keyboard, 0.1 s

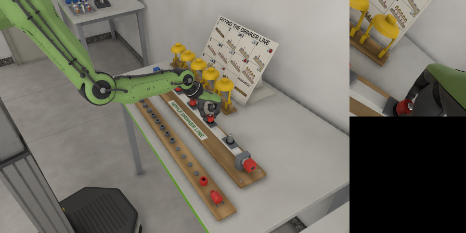R 91 685 827, 5 99 -13, 93 0 38, 11, tips 15 29 124, 15 65 125, 6 44 63, -10 43 56. Base. Camera 786, -4 63 77, 100 7 0

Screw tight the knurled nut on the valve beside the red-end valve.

> s1 i1 e3 x11
